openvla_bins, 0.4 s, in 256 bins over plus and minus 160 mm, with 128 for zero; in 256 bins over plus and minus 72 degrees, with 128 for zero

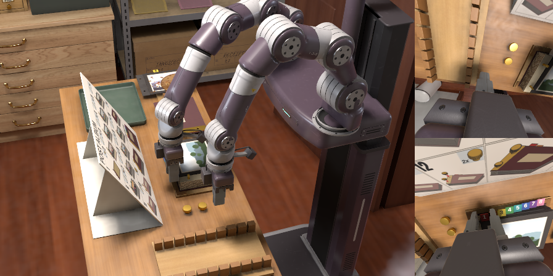R -102 104 1803, 0 78 63, -27 -61 75, 28. L 30 164 1644, -1 77 64, -26 -61 74, 0. Base. Camera 2129, 2 -78 -63

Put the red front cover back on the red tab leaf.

136 113 122 128 128 128 76 128 128 128 128 128 128 9 128 128 128
